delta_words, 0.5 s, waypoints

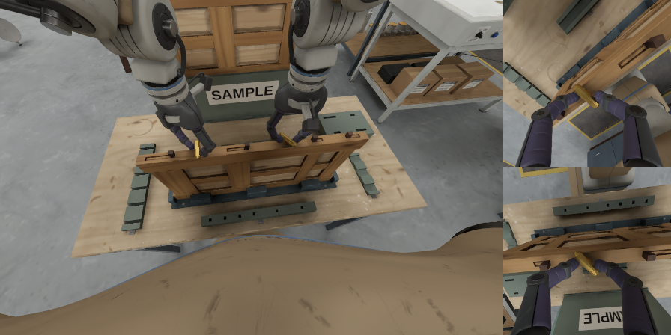R 88 321 257, 0 100 0, -100 0 1, 23, tips 0 -20 146, 0 19 146. L -127 322 228, 0 100 0, 86 0 -51, 22, tips 0 19 145, 0 -19 146. Base. Camera 611, 0 88 48, 100 0 0

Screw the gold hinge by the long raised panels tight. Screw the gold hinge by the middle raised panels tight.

R up 4 ccw 17 close 1t500500500i500500500 L right 1 up 4 ccw 17 close 1t500500500i500500500 B500500500
